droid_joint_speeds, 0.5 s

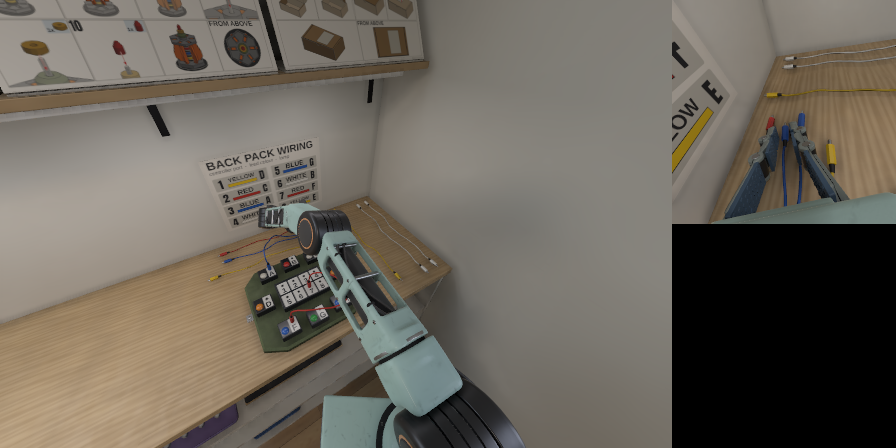R joints -28 79 20 48 -84 68 -65, 743 246 27, 62 -52 -59, -64 -77 0, 21. Torso joints 381. Head 2 42. Camera 4 138 684, 74 3 -67, 4 -100 0

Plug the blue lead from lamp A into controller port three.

[0.00, 0.00, 0.00, 0.00, 0.00, 0.00, 0.00, 1.00, 0.000, 0.00, 0.00]
